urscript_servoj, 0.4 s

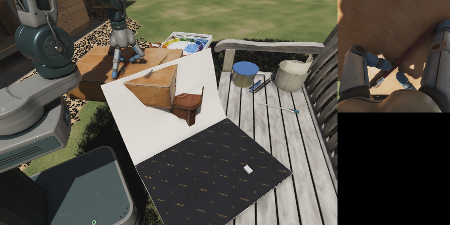R joints -25 -4 9 132 0 39 74, 462 206 290, 0 0 -100, 71 -71 0, 21, tips 0 -20 127, 124 0 139, 0 20 128, -123 0 139. Torso joints 405. Camera 290 -564 705, 30 66 -69, 88 -47 -6
servoj([-0.4309, -0.0716, 0.1561, 2.2989, 0.0047, 0.6862, 1.2829])
rq_move(221)
set_thumb([0.000, -0.020, 0.127])
set_index([0.124, 0.000, 0.139])
set_middle([0.000, 0.020, 0.128])
set_ring([-0.123, 0.000, 0.139])
set_torso([0.405])

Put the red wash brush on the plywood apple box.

servoj([-0.4324, -0.0708, 0.1077, 2.2815, 0.0038, 0.7502, 1.2841])
set_index([0.124, 0.000, 0.138])
set_ring([-0.124, 0.000, 0.138])
